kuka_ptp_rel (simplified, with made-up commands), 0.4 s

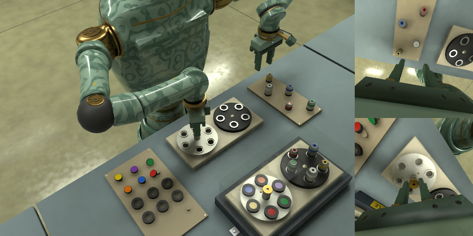R joints 105 30 -103 125 -120 94 6, 367 -90 932, 0 0 -100, -86 50 1, 25. L joints 118 70 -107 144 128 -104 105, 316 261 985, -1 0 -100, 0 -100 0, 47. Torso joints 298. Camera 936 -494 1764, -58 34 -74, 58 81 -8

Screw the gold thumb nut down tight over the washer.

R: PTP_REL {A1 -0.54, A2 0.13, A3 0.59, A4 0.24, A5 -0.61, A6 0.73, A7 4.41}
R: GRIP(21.4)
